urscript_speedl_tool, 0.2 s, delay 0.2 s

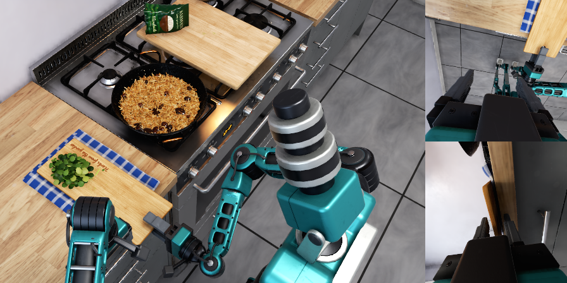R -111 1117 535, -82 1 58, 0 100 -1, 34. L -167 908 345, 0 100 0, 57 0 82, 94. Camera 2038, 4 81 59, 100 -5 0

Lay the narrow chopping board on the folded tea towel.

speedl(in_tool([0.001, -0.002, -0.074, 0.00, -0.04, -0.01]), a=5) # right
rq_move(150) # right
speedl(in_tool([0.000, 0.000, 0.000, 0.00, 0.00, 0.00]), a=5) # left
rq_move(0) # left
